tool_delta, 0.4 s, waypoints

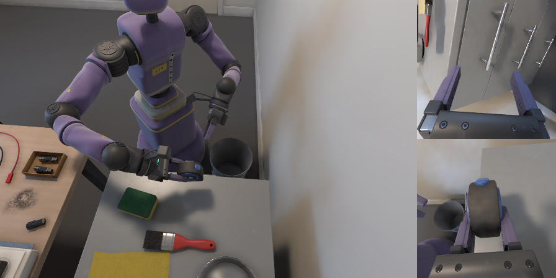R -64 568 257, 86 52 2, 2 0 -100, 32. L -3 653 429, -37 56 -74, -10 77 63, 68. Camera 799, 0 84 54, 100 0 0

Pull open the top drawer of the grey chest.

R500500499500501500468 L490526593502485519483
